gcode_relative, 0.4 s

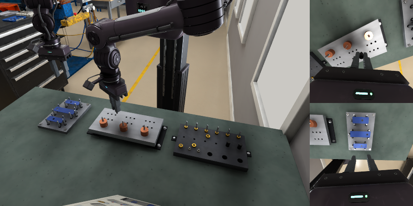R 403 -284 183, 0 0 -100, 34 -94 0, 34. L 404 -9 111, -1 0 -100, -29 -96 0, 12. Base. Camera 824 395 571, -69 -38 -61, -49 87 0

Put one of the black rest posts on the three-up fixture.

T2 G91 G1 X8.6 Y-34.3 Z-10.3 A0.0 B0.0 C0.0 S0.0
